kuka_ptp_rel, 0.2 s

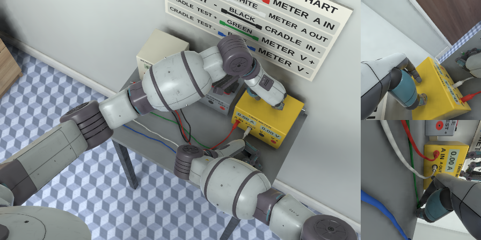R joints 84 33 -109 105 9 -113 63, 630 -234 15, 2 -85 -53, 100 -1 6, 0, tips 21 45 154, 24 73 157, 9 55 93. L joints 70 4 -44 73 57 -73 -52, 800 -169 145, 27 -1 -96, 1 100 -1, 19, tips 21 -31 152, 22 -88 154, 9 -54 91. Torso joints 510. Base. Camera 156 -221 1290, 36 20 -91, 49 -87 0

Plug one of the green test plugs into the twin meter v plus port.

R: SET_thumb({thumb_x 0.1, thumb_y -0.1, thumb_z -0.7})
R: SET_index({index_x 0.1, index_y -0.6, index_z -1.0})
L: GRIP(24.3)
